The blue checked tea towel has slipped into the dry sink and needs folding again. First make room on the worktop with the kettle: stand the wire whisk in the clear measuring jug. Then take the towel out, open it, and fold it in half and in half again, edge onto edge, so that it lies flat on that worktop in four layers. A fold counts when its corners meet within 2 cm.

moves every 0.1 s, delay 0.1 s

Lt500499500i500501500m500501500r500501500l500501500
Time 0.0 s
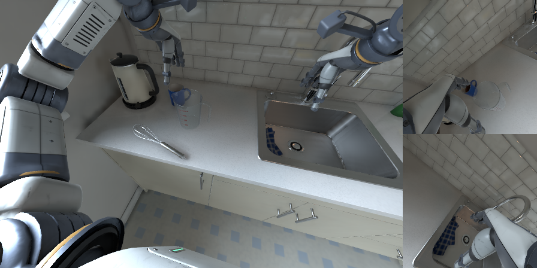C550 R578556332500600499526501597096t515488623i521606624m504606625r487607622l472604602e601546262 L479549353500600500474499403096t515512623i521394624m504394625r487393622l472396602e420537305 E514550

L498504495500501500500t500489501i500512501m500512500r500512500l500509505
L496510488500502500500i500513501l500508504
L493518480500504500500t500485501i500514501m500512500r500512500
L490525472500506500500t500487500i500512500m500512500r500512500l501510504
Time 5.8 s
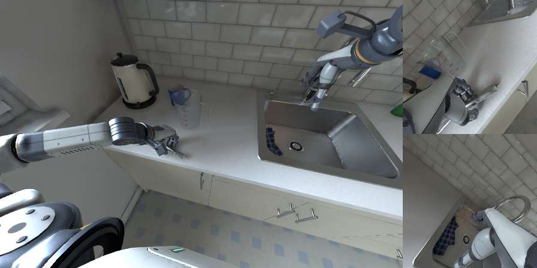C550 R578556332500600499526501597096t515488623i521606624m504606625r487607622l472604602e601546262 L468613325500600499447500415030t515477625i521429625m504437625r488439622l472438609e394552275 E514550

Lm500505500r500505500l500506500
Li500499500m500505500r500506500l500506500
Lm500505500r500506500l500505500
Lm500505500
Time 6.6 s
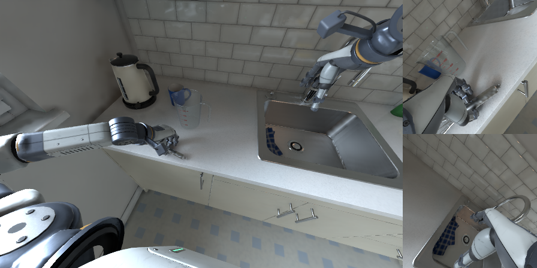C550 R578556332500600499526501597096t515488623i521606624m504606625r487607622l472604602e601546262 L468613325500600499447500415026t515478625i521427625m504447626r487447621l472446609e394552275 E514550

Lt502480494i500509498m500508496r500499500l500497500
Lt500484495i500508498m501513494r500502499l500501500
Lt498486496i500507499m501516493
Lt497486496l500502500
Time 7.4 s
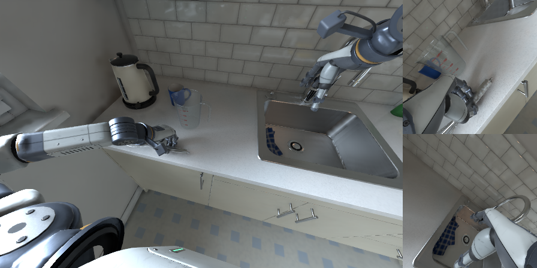C550 R578556332500600499526501597096t515488623i521606624m504606625r487607622l472604602e601546262 L468613325500600499447500415014t517470624i521436624m501445626r487443620l473441609e394552275 E514550

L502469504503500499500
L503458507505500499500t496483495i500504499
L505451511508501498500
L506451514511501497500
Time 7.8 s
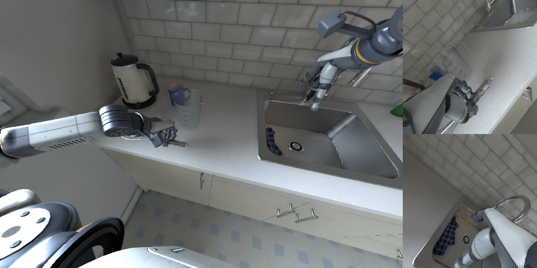C550 R578556332500600499526501597096t515488623i521606624m504606625r487607622l472604602e601546262 L468600327501600504447504415014t517470624i521436624m501445626r487443620l473441609e393550274 E514550

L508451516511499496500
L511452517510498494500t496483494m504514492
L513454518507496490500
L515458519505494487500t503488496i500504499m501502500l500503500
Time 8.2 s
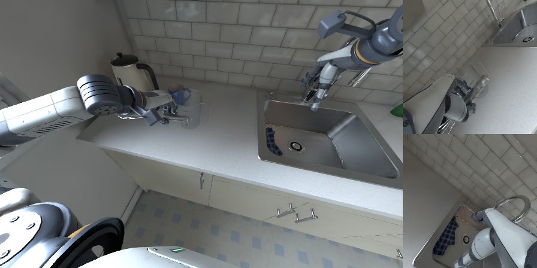C550 R578556332500600499526501597096t515488623i521606624m504606625r487607622l472604602e601546262 L472578334508598520448521417000t514460621i521439623m504454622r487443620l473441609e395549277 E514550

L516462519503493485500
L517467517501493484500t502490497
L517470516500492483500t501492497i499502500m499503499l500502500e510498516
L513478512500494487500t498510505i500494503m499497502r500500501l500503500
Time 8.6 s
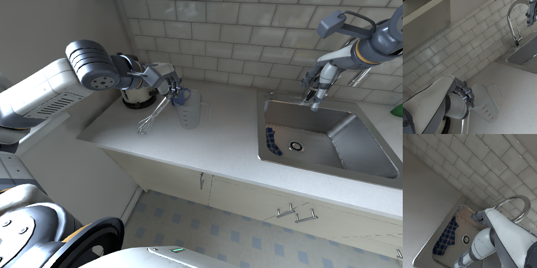C550 R578556332500600499526501597096t515488623i521606624m504606625r487607622l472604602e601546262 L480561343526593526463534414000t517453620i521442623m505453623r487443620l472444609e399549285 E514550

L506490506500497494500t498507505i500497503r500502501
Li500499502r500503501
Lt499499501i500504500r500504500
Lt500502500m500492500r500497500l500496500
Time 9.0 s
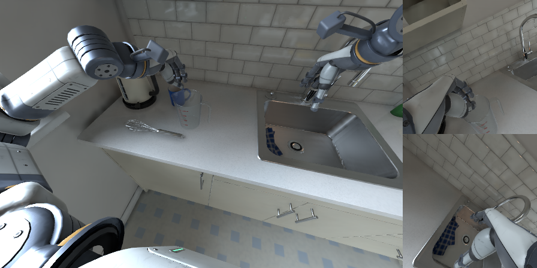C550 R578556332500600499526501597096t515488623i521606624m504606625r487607622l472604602e601546261 L484555346536589527473538411001t515460624i521438626m504450625r487445621l472447609e401549288 E514550

L494505498499500502500t500517500i500490500m500484500r500484500l500482500
L487511497497500506500t500522500i500485500m500480500l499481500
L478518494495499510500i500486500l500486500
L471525492494499513500m500489500r500491500l501490499
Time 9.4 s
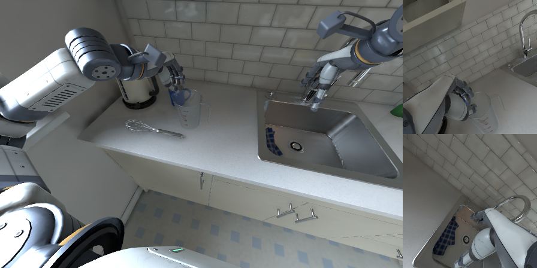C550 R578556332500600499526501597096t515488623i521606624m504606625r487607622l472604602e601546262 L480559345530592525471533410029t515475625i521430625m504433625r487432621l472430610e399548285 E514550

L469531492493499513500m500495500
L470536494492499513500m500497500r500496500
L475540498492498512500
L481543501492497510500
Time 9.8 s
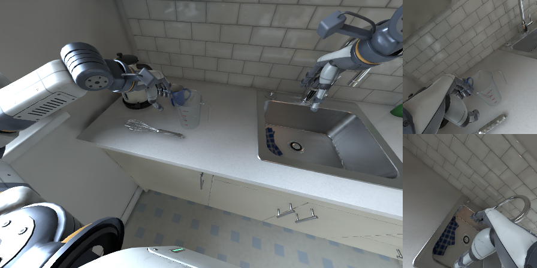C550 R578556332500600499526501597096t515488623i521606624m504606625r487607622l472604602e601546262 L467571342513598516468520407040t515481624i521426625m504426625r487425621l473423609e396548279 E514550

L489546505493497506500
L495548508493497504500
L498544508494497503500
L499538507496498502500
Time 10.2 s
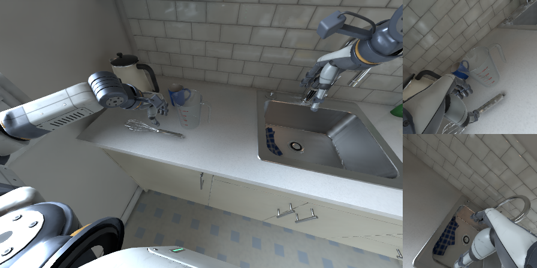C550 R578556332500600499526501597096t515488623i521606624m504606625r487607622l472604602e601546262 L461592343502600505470505405040t515481624i521426625m504426625r487425621l473423609e396551280 E514550

L499531504497498501500
L500524502
L500519501
L500517501
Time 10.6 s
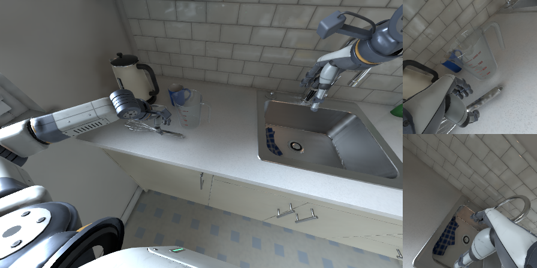C550 R578556332500600499526501597096t515488623i521606624m504606625r487607622l472604602e601546261 L461607345500600500473500404040t515481624i521426625m504426625r487425621l473423609e398556282 E514550

L500512500
hold
hold
hold
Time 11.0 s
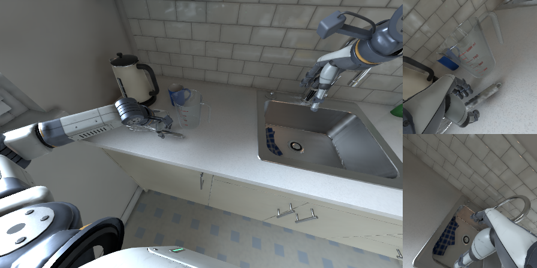C550 R578556332500600499526501597096t515488623i521606624m504606625r487607622l472604602e601546262 L461611345500600500473500404040t515481624i521426625m504426625r487425621l473423609e398556282 E514550

hold
L500501500
L500503500
L500505500
L500506500
L500506500
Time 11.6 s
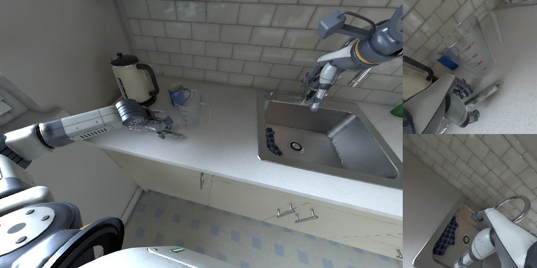C550 R578556332500600499526501597096t515488623i521606624m504606625r487607622l472604602e601546262 L461612345500600500473500404040t515481624i521426625m504426625r487425621l473423609e398557282 E514550

L500505501
L500505501
L500506500
L500506500
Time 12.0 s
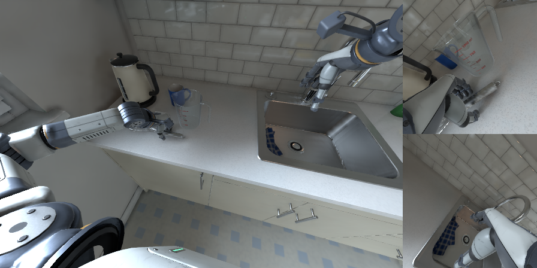C550 R578556332500600499526501597096t515488623i521606624m504606625r487607622l472604602e601546262 L461614345500600500473500404040t515481624i521426625m504426625r487425621l473423609e398558282 E514550

L500500500
hold
hold
hold
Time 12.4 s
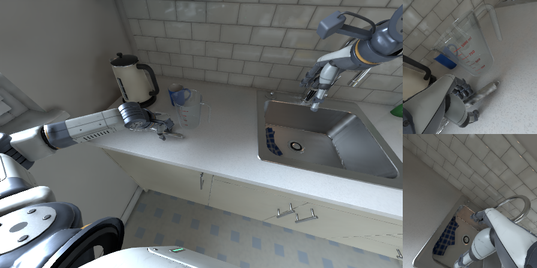C550 R578556332500600499526501597096t515488623i521606624m504606625r487607622l472604602e601546261 L461614345500600500473500404040t515481624i521426625m504426625r487425621l473423609e399558282 E514550

hold
hold
Lt500497500i500502500m500502500r500502500l500503500
L499500500t500495500m500501500r500503500
Lt501485498i500507499m500504499
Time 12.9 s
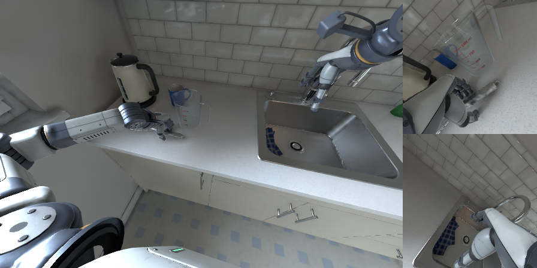C550 R578556332500600499526501597096t515488623i521606624m504606625r487607622l472604602e601546262 L461614345500600500473500404039t515480624i521427625m504427625r487426621l473424609e398558283 E514550

L500500500t502476493i500512497m500506498
Lt502476493i500513497m500508498r500506500l500506500
Lt501485495i500509498m500507499r500507500l500507500
Lt501487496i499512497m500505499
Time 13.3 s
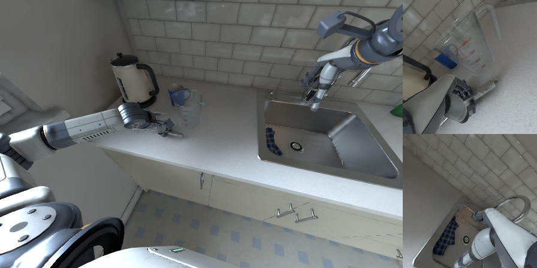C550 R578556332500600499526501597096t515488623i521606624m504606625r487607622l472604602e601546261 L461614345500600500473500404012t516461620i521434624m504433624r487432622l473430609e398558282 E514550

Lt501489496i499512497m500505499
Lt501486495i499514497m500506499r500503499l500503500
Lr501504499l500504500
Lt501491497m500504500l500505500
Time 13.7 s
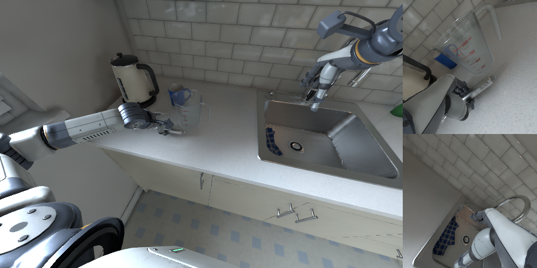C550 R578556332500600499526501597096t515488623i521606624m504606625r487607622l472604602e601546262 L461614345500600500473500404000t517454618i520443622m504439623r487435621l473434609e398558282 E514550

L500499500t501490497i500507498m500504500l500505500
L500492499t501490496i500508497m500504499r500502500
L499482498t501490496i500510497m500504500
L499473497t501490495i500512496l501500500
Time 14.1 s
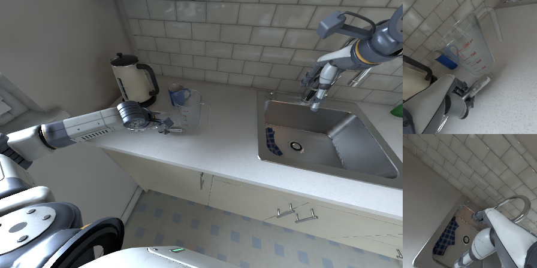C550 R578556332500600499526501597096t515488623i521606624m504606625r487607622l472604602e601546261 L461612345500600500473500404000t517452619i520443623m504443622r488438621l472439609e398557282 E514550

L500467497t501489495m500502500r500502500
L499462497i499513496m500502500
L499459498t502488495l499500500
L500457498t502488495i499513495m501503499r500502500
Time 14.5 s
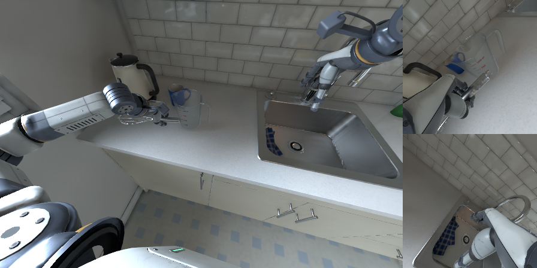C550 R578556332500600499526501597096t515488623i521606624m504606625r487607622l472604602e601546261 L460597344500600500473500404000t516451619i521444624m504446623r488440621l473438609e397554281 E514550

L500457498t502487494l500501500
L501456500500500499500i500514494m500503499
L503456501500499498500t502487494r500502499
L507459504500497496500l500501500
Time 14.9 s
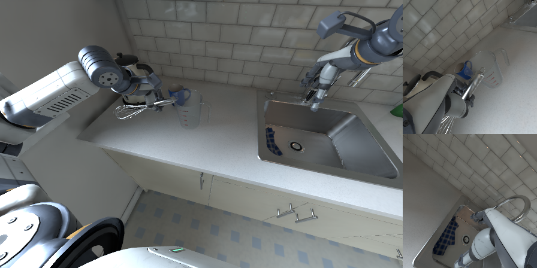C550 R578556332500600499526501597096t515488623i521606624m504606625r487607622l472604602e601546262 L460578344501600501473501404000t516451620i521444624m504447623r488441621l473439609e398551284 E514550

L511460509500495493500
L515467513500493490500t502486493i499515494m501502499r500501500e513493518
L518475515501492488500l500501500
L519480515502492488500
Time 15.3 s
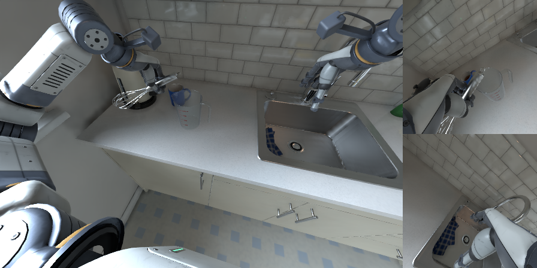C550 R578556332500600499526501597096t515488623i521606624m504606625r487607622l472604602e601546261 L466562348513599501482504402000t516451620i521444624m504447623r488441621l473439609e404548291 E514550

L520482516502492487500m500503499r500502499
L520483516502491487500l500501500
L519483516501491488500t503486493
L519482516502492488500i498516493r500501500
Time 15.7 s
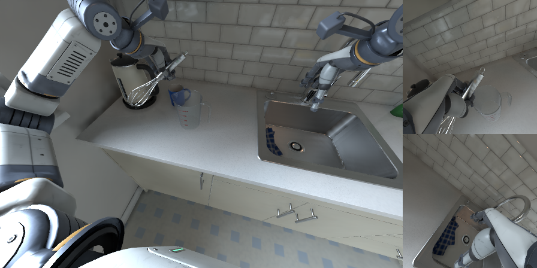C550 R578556332500600499526501597096t515488623i521606624m504606625r487607622l472604602e601546261 L476554355531595506496508400000t516451620i522444625m504448623r488442621l473440609e409547297 E514550

L518483515502492487500t503485493l500501500
L516485514502491487500
L514485513502491488500l500502500
L513486512501492488500
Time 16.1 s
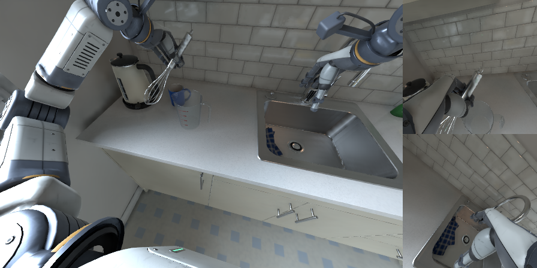C550 R578556332500600499526501597096t515488623i521606624m504606625r487607622l472604602e601546261 L484546362548587514511510401000t516452620i519444625m504448623r488442621l473440609e415547302 E514550

L511487511501492487500
L509488511502492487500l500502500
L507489510502491488500
L505490509501491488500i501517493
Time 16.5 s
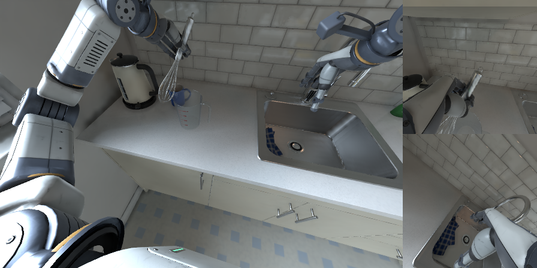C550 R578556332500600499526501597096t515488623i521606624m504606625r487607622l472604602e601546261 L489540367561576522525508403000t516452620i519444625m504448623r488442621l472442610e419548304 E514550

L504490508501492487500l500502499
L502492507502492488500t503484492
L501492507502491488500e500502500
L500492506501491488500l500501500e500501500
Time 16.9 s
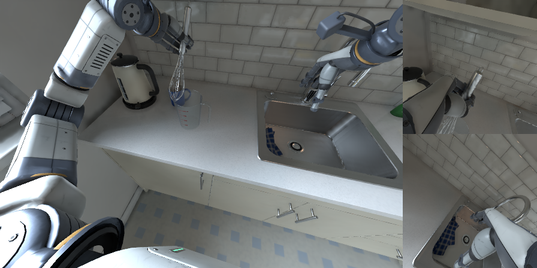C550 R578556332500600499526501597096t515488623i521606624m504606625r487607622l472604602e601546261 L491536371571563532538504408000t516452620i521444625m504448623r488442621l472443609e420549305 E514550

L500492506501492487500i498517492e500502500
L501493506502492487500l501501500e502504501
L501493507502492488500
L501492507501492488500r500502499
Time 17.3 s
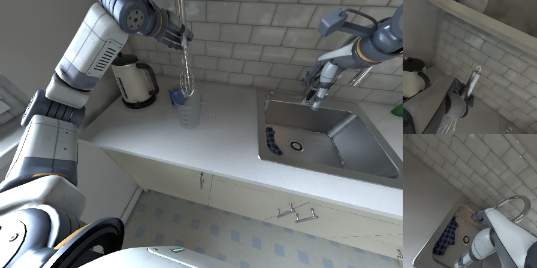C550 R578555332500600499526501597096t515488623i521606624m504606625r487607622l472604602e601545262 L492531374577548543550497414000t515452620i516444625m504448623r488442621l472443609e421549305 E514550

L501492507501491488500t504483492i504514495
L501492506501491487500
L501493506501492488500r500501500
L501494506501493490500i500516494m500503499l500501500
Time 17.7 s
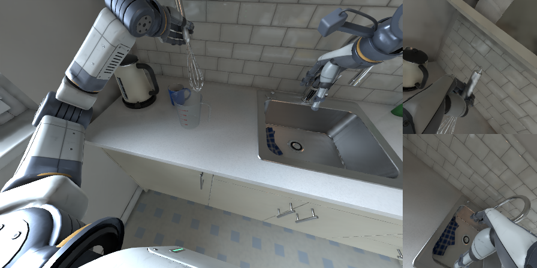C550 R578555332500600499526501597096t515488623i521606624m504606625r487607622l472604602e601545262 L492527378578532553559488420000t516451620i521443625m504448623r488443621l473443609e423551307 E514550

L501495504501494492500
L500497502501497495500
L500499501500499498500t503483491i497516493r500502499
hold
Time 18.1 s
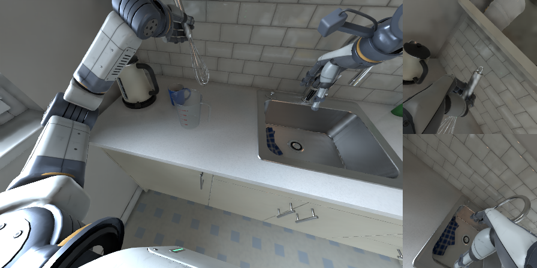C550 R578555332500600499526501597096t515488623i521606624m504606625r487607622l472604602e601545262 L492525380577524559563483424000t517451620i523444625m504449623r488443621l473442610e425553308 E514550

Ll501502499
hold
L495501500499502503500t504483491
L488503501498505506500l501500500
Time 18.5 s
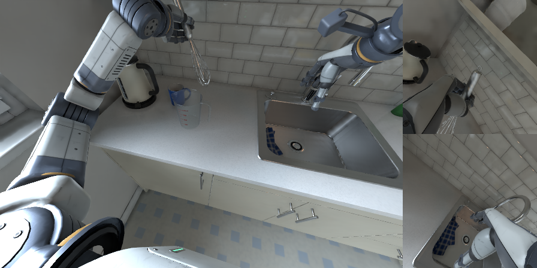C550 R578555332500600499526501597096t515488623i521606624m504606625r487607622l472604602e601545262 L492525380577524559563482424000t516451620i519443625m504449623r487443621l473443609e426553308 E514550

L483511502497507509500
L481522502496507510500
L486532501497505507500
L494540500499503503500t505483491r501501500e483513486
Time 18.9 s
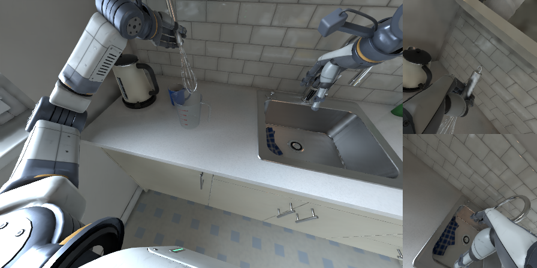C550 R578555332500600499526501597096t515488623i521606624m504606625r487607622l472604602e601545262 L485532380578537550558486420000t516451620i519443625m504449623r487443621l473442609e420553305 E514550

L500543499499501501500
L500543499
L500538500499500500500t505482491r500501500
L500530501498500499500
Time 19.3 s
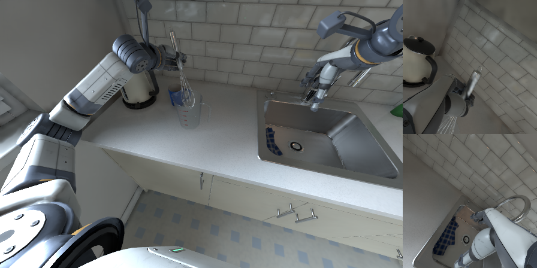C550 R578556332500600499526501597096t515488623i521606624m504606625r487607622l472604602e601546261 L485552380579539548557486419000t516451620i519443625m504449623r488443621l473442609e414560299 E514550

L499525501498500499500t505482490
L499522502498500499500
L499521502497500499500l501500500
L499519502497500499500m500503499
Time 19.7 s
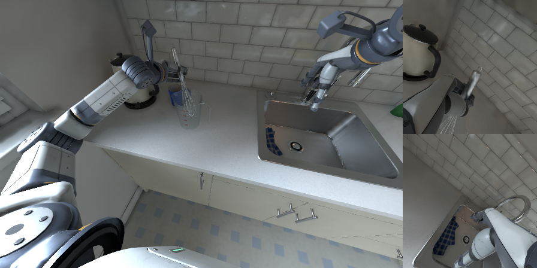C550 R578556332500600499526501597096t515488623i521606624m504606625r487607622l472604602e601546262 L484563380579539547556483419000t516450620i519443625m504449623r488443621l473442609e412565297 E514550

L499513502498500499500
L500505501
Lt506482490
hold
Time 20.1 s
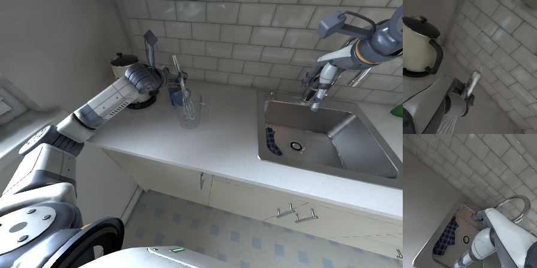C550 R578556332500600499526501597096t515488623i521606624m504606625r487607622l472604602e601546262 L484568381580539546556480420000t516450620i519443625m504450623r488443621l473442609e412567296 E514550

hold
L500502501
L499505502i500518493
L499505502
L499503501
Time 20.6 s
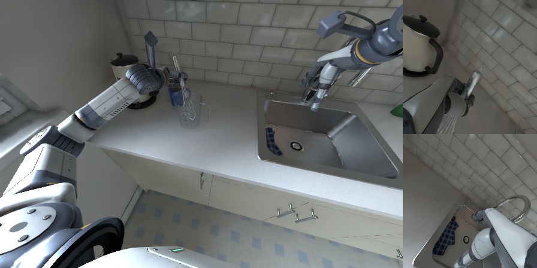C550 R578556332500600499526501597096t515488623i521606624m504606625r487607622l472604602e601546262 L484569381580539546556480420000t517450620i519443625m504450623r488443621l473442609e412567296 E514550

Li501518493
Li502517493r500501500
Lt505483491i501516494
Lt502492497i500507498m500501500
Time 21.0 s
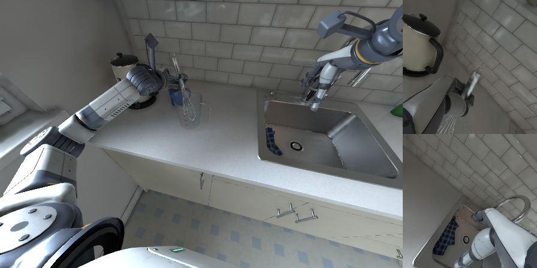C550 R578556332500600499526501597096t515488623i521606624m504606625r487607622l472604602e601546262 L484569382580539546556480420000t517450620i519442626m504450623r488444621l473442609e412567296 E514550

Lt499501500i499500500m500499500r500499500l499500500
Lt500503500i499498500m500497500r500497500l500497500
Lt500504500i499496500m500495500r500495500l500497500
Lt499517502i499488499m500484502r500491500l500491500
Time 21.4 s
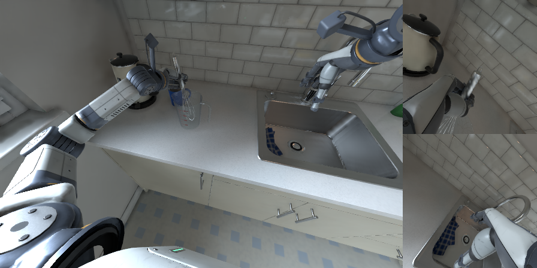C550 R578556332500600499526501597096t515488623i521606624m504606625r487607622l472604602e601546262 L484569382580539546556480420000t516451620i519441626m504450623r488443621l473441610e412567295 E514550

Lt499528504i501482499m500480502r500486500l500483500
Lt499525504i501483499l500486500
Lt499517502i502488499m500487501r500488500l500489499
Li502497500
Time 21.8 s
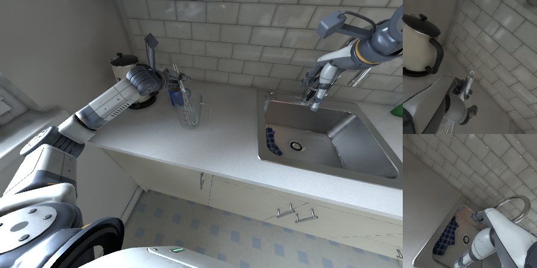C550 R578556332500600499526501597096t515488623i521606624m504606625r487607622l472604602e601546262 L484569382580539546556480420037t515477624i519422625m504430625r488428621l473424610e412567296 E514550

Lt500504500i502502500
Lt500502500m500498500
hold
hold
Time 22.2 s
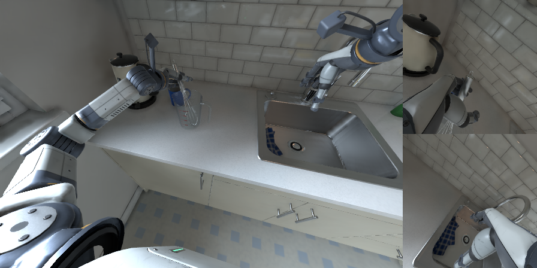C550 R578556332500600499526501597096t515488623i521606624m504606625r487607622l472604602e601546262 L484569382580539546556480420045t515483624i521422625m504423625r488422621l473421609e412567296 E514550

hold
L492495500
L484490499e488489493
L478488495
L475488491
